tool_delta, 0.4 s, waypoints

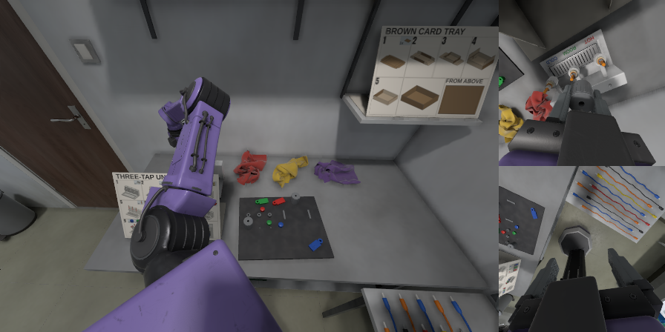R 371 290 -5, 0 100 0, 60 0 -80, 94. L -296 555 621, 1 100 0, -77 1 63, 40. Base. Head 53 45. Camera 782, 0 71 70, 100 0 0

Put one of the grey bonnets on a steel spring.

R500500500 L549539522499500486492 B500500500
